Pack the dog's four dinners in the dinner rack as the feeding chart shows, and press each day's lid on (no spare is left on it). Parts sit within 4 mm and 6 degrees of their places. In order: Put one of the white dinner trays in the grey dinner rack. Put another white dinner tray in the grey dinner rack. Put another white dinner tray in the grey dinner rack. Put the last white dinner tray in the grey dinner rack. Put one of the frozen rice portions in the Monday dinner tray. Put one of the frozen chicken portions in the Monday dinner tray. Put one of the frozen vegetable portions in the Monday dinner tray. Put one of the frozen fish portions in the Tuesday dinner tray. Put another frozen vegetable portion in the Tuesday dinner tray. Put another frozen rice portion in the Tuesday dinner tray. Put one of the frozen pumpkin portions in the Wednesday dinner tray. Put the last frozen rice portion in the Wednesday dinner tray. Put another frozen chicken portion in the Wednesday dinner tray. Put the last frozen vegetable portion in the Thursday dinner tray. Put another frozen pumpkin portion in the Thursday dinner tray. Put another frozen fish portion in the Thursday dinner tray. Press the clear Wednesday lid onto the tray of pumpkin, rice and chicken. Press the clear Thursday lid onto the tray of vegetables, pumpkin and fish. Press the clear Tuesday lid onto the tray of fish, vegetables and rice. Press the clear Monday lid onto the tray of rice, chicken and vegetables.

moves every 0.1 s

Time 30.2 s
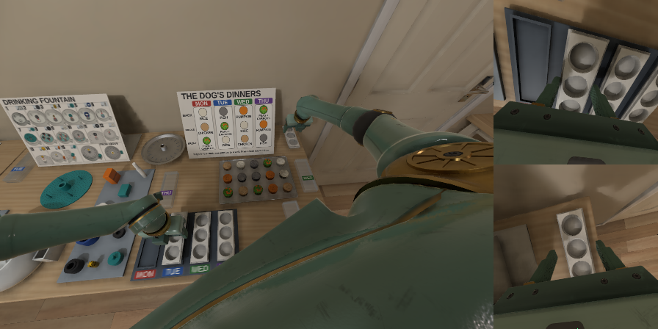C553 R559648414498593537600499509074e579570330 L439650284500600500600500509058e391554249

R501501500501500500500
hold
hold
hold
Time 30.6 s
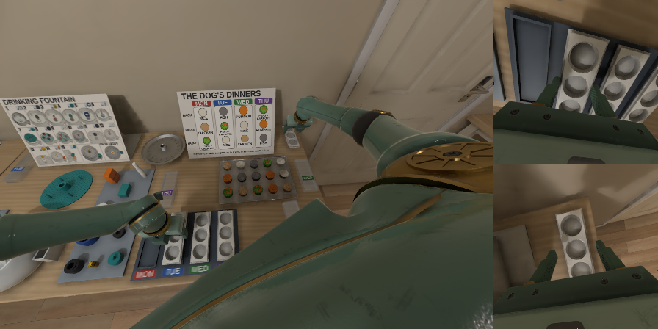C553 R559648414498593537600499509074e579570330 L439650284500600500600500509058e391554249

L499502499
L497504499
L498505499
L499505500
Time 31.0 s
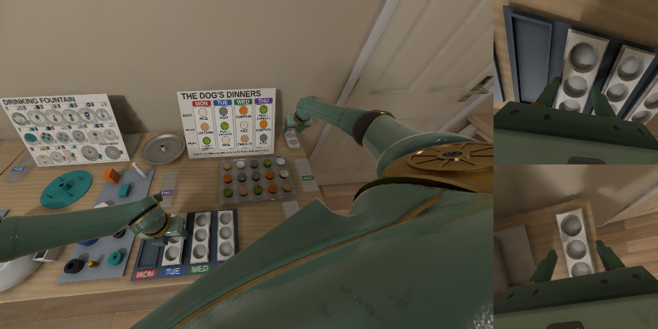C553 R559648414498593537600499509074e579570330 L439652284500600500600500509058e391555249

L500505500500500501500
L500505500
L500505499
L500503499
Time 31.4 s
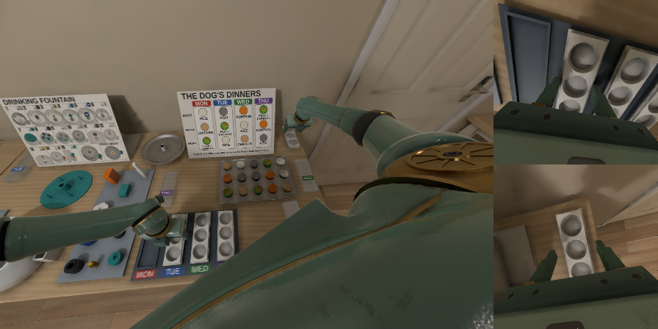C553 R559648414498593537600499509074e579570330 L439654284499600500600501509058e392556250

hold
hold
R499508499
R499515498
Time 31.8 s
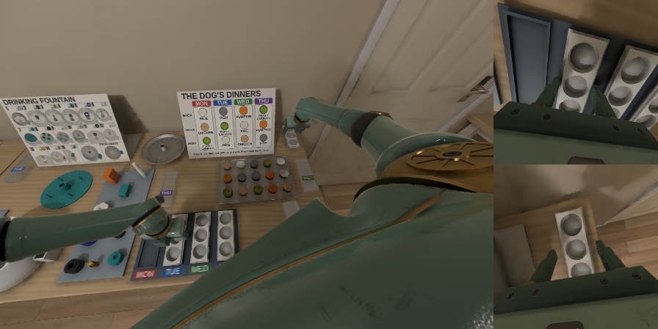C553 R559650414498593537600499509074e579571330 L439654284499600500600501509058e392556250

R499517498 L500500500
R501513499
R500509500
R500505500
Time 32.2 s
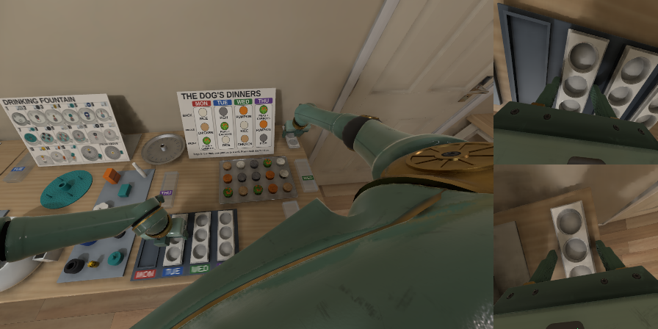C553 R559656414497593537600499509074e575574330 L439654284499600500600501509058e392556250

hold
hold
R500500500500500500474 L500500500500500500515
L500500500500500500511
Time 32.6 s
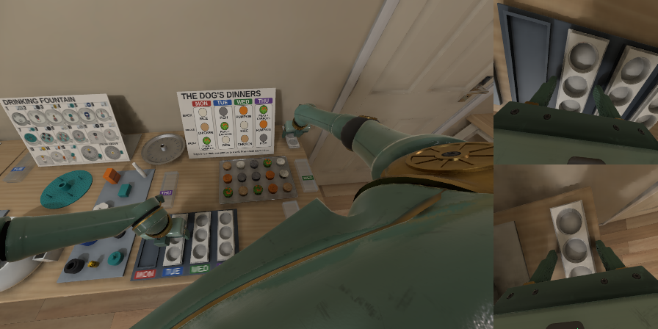C553 R559656414497593537600499509061e574574330 L439654284499600500600501509073e392556250

R500499500
hold
R501498499 L500498499
R500492499 L500492499
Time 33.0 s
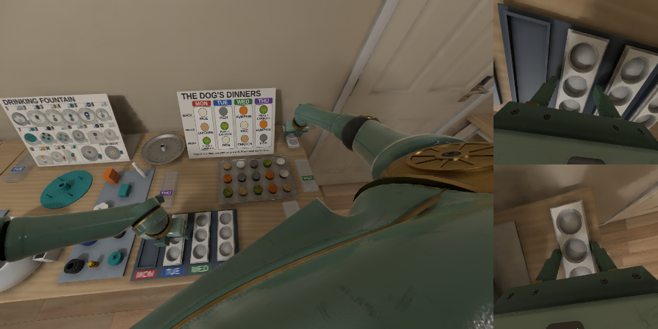C553 R559656414498593537600499509058e574574330 L439654284499600500600501509069e392556250

R500484499 L499483500500499500500
R500472499 L499471499500497500500
R500461498 L498461497500494500500
R500452494e530473497 L492455493500490500500
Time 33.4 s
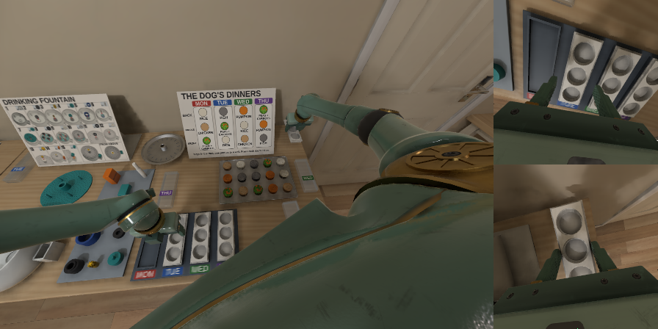C553 R559645413498593538600499509058e582569329 L438643284499600500599501514069e389548248

R500449487500499501500 L484454489500487500500
R501455474 L473460483499486499500
R501465462500499500500 L464470477499486500500
R496480453499499500500 L459483473500486500500
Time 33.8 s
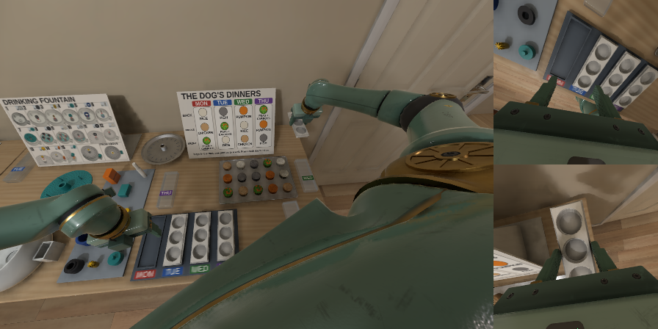C553 R559625401497592539600499510058e598556324 L425625276500600500594500535069e379537235

R488493449 L455493471500485500500
R477499451499499500500 L453497471499485500500
R467500455 L454498471499486500500
R461500460499499500500 L455498471499486500500e491501446
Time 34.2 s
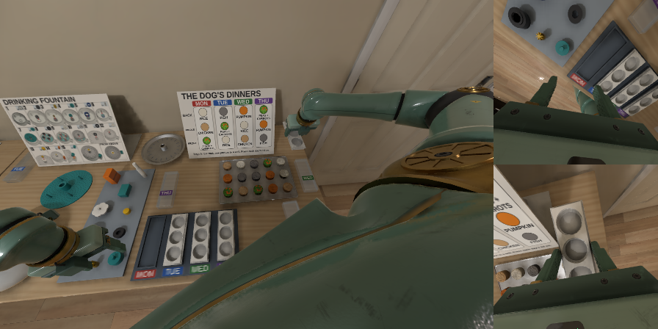C553 R548625381497592538599499511058e605550319 L406623264501600500584500554069e372534212

R458500464 L455498472500486500500e495508443
R455500466499499500500 L454498471500486501500e499507445
R453500466500499500500 L453499470499486501500
R453500466500499500500 L453499471499486500500
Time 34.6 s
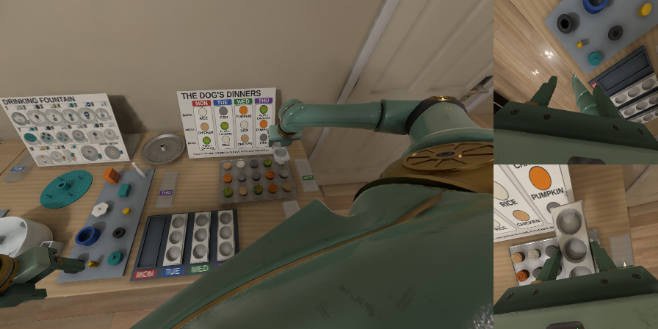C553 R529624366496593538599499512058e600557323 L386622251501600500571499571069e371536189

R454499466 L454498472500486500500
R455499466500499500500e470520513 L458498474500487501500
R455499466 L465498478499489501500
R454499467500499500500 L474499485499492501500
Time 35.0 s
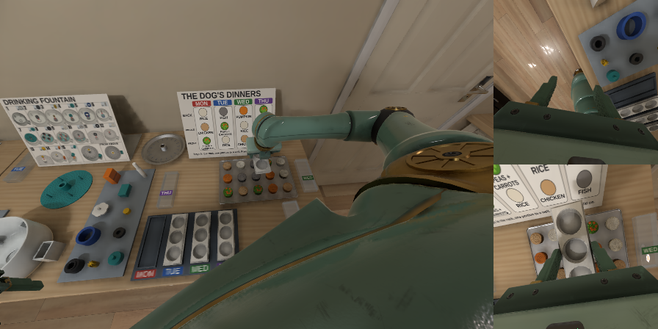C553 R510624352496592538599499513058e586567328 L370622241501600500557500582069e374538175

R453500469 L483499491500495501500
R454500469499498501500 L491499496
R455500468
R456500467
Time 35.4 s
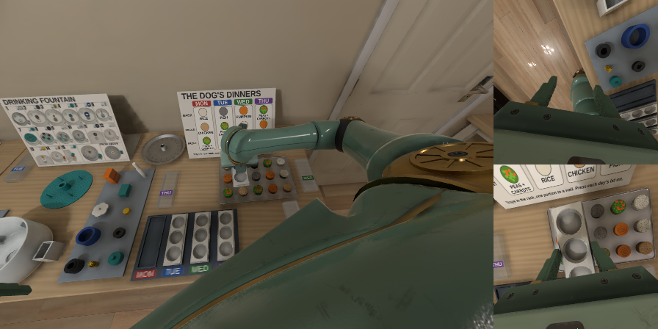C553 R490624338495593537599500515058e567576331 L366622239500600500555500584069e375538173

R455500467500499500500
R455500467
R455499467500499500500
R455499467
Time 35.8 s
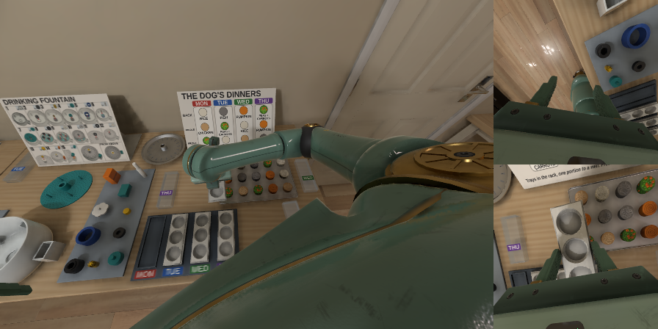C553 R470625324495593537599499516058e544581330 L366622239500600500555500584069e375538173

R455499466500499501500
R455500466
R455500467500499500500
R455500468
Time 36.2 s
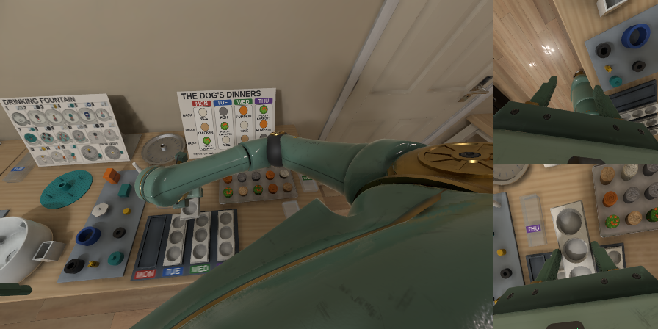C553 R451625309495593537599498517058e521582323 L366622239500600500555500584069e375538173

R455500469500498501500
R460500472
R467499477
R477499484
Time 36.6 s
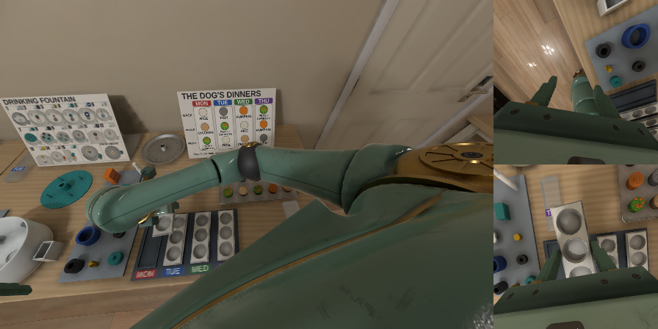C553 R435625298494593537598499518058e504580312 L366622239500600500555500584069e375538173

R486500491
R494500496 L501500500
hold
R500500500
hold
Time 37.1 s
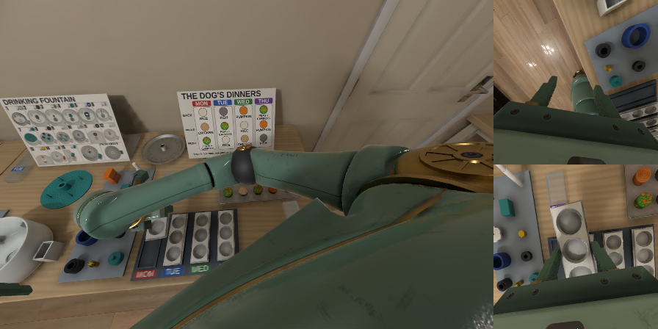C553 R432625297494593537598499518058e501579309 L366622239500600500555500584069e375538173

hold
B499504498
B497512495
B495520491
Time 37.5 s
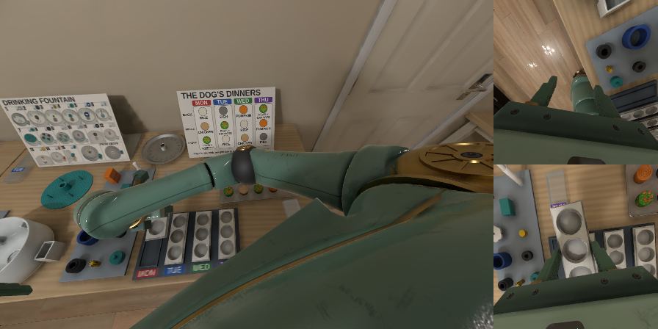C553 R432625296493593537598500518058e500579309 L366622239500600500555500584069e375538173

B494527488
B493533486
B492536485
B492536484
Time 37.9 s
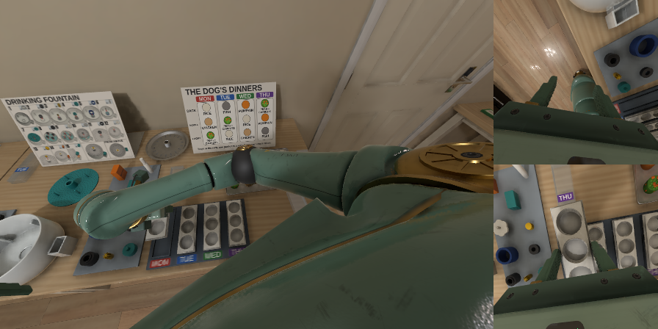C553 R432625297494593537598499518058e502579310 L366622239500600500555500584069e377538174

B493534485
B494530487
B495523490
B496516493
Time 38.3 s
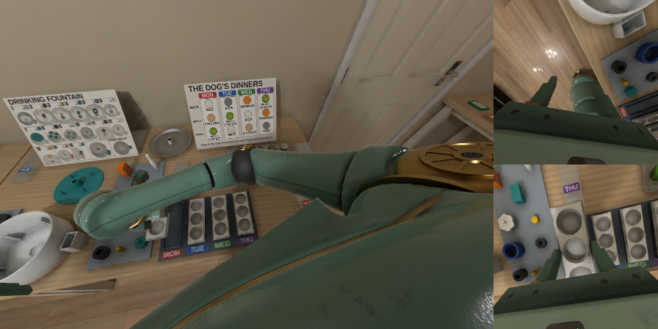C553 R432625297494593537598499518058e501580309 L367622239500600500555500584069e376538173

hold
hold
hold
hold
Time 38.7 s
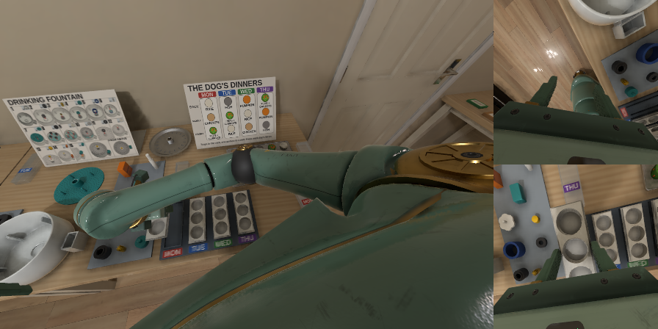C553 R432625296494593537598499518058e500579308 L366622239500600500555500584069e375538173

hold
R500507499
R501517499
R501528499
